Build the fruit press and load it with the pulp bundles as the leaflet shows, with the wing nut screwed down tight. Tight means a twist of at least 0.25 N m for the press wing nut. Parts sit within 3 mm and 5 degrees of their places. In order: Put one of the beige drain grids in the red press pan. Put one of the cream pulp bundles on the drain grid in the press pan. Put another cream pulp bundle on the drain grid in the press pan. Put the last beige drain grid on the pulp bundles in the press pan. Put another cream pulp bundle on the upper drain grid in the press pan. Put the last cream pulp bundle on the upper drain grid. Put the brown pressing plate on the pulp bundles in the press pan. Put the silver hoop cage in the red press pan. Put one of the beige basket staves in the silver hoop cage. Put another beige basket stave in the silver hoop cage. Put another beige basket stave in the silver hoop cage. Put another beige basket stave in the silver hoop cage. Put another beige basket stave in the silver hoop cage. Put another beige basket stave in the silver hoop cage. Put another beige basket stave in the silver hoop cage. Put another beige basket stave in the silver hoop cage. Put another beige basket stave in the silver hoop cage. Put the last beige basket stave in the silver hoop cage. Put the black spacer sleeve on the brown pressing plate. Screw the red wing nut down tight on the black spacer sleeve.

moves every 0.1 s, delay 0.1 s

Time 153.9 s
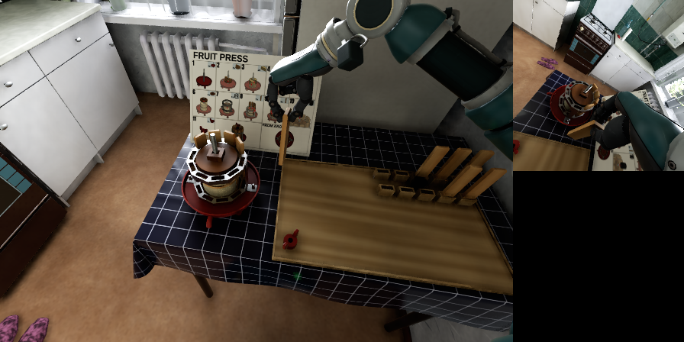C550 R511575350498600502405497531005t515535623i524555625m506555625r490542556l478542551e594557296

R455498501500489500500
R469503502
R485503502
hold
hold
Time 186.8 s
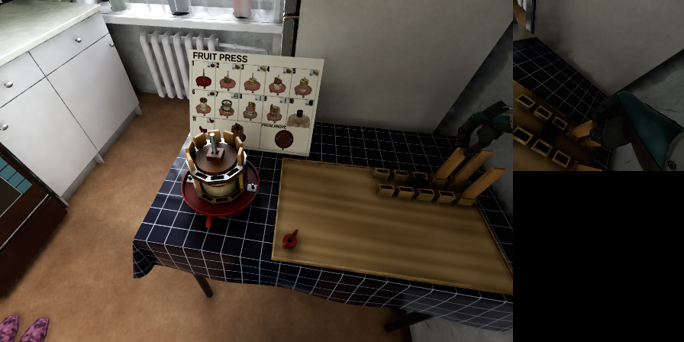C550 R635612363501600500511500599012t515533625i524561625m506560625r490540566l479539560e621564257

Rt500505500i500495500m500497500
Rt500504498i500499499m500498499
Rt501512495i499496498m499495497r500500498l500501498
Rt502520492i498492497m499491495r500500497l501500497
Rt502522492i498490497m499490495l501500497
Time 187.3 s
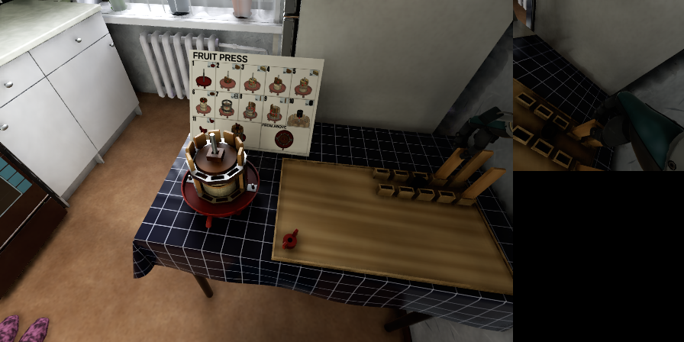C550 R635614363501600500511500599006t515536624i524558625m506557625r490540566l479539559e621564257

Rt502520492r500500497l501500497
Rr500500497
Rl500500498
Ri498490496r500500497l500500498
hold
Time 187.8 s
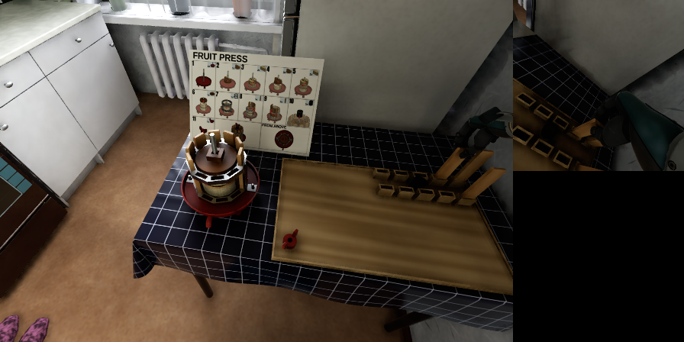C550 R635614363501600500511500599005t515538624i523558625m506557625r490540561l479539555e621564257

R498498499r500501497l500501498
hold
hold
Rr500501499l500501499
hold
R499491499
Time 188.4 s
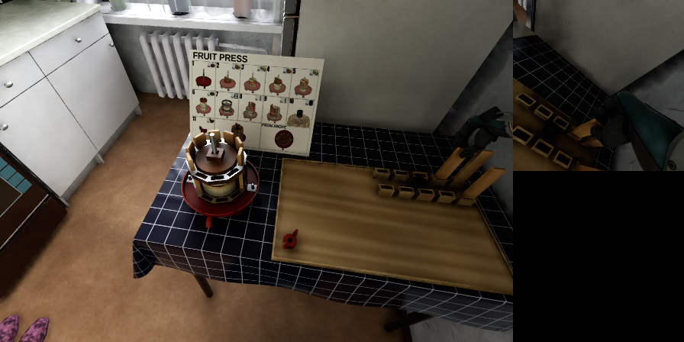C550 R635614363501600500511500599005t515538624i523558625m506557625r490541557l478541552e621564257

R499478499r499501499l500501499
R494463498
R486453497500501500500
R473454494500502500500e502487497
R455465491500503500500e503488493
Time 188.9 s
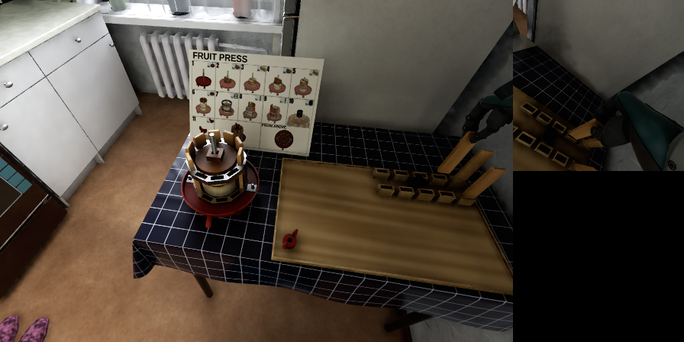C550 R631598363501600501512499599005t515538624i523558625m506557625r490542556l478542551e621561257

R443478489500504500500
R437487489500504500500
R436491488500504500500
R435492488500504500500t501519492r500501499
R435491488500504501500
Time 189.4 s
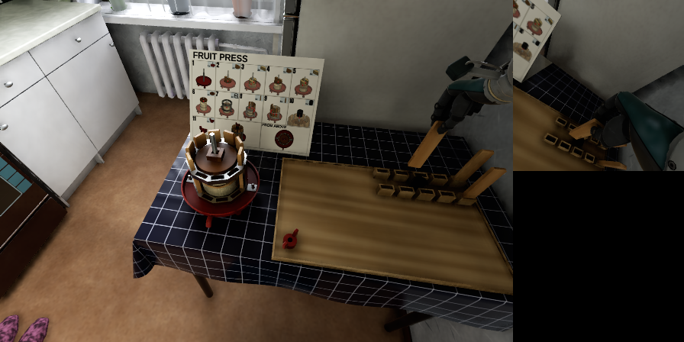C550 R600588357501600502519498598005t515538624i523558625m506557625r490542556l478542551e622558255

R435491489500504501500
R435491488499504500500
R435491488499504500500e487496531
R435491488500504500500e483493535
R436491488500504500500
